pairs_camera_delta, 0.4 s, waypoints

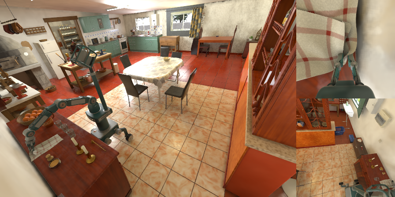R -1141 511 1208, -14 95 29, -61 15 -78, 10. Base. Camera 1000, -10 -82 -56

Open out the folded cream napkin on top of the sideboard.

position x=+1 y=-2 z=+1 grip=+14
